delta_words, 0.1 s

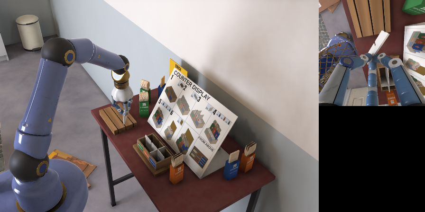R -148 868 1078, 0 100 7, 99 1 -15, 0, tips 0 -8 146, 5 5 146, -5 5 146. Base. Camera 1812, 0 61 79, 100 -1 0

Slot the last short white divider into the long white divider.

R right 22 up 6 near 26 tipnear 1 cw 12 open 36t500527481i469480470m529481472 B500500500
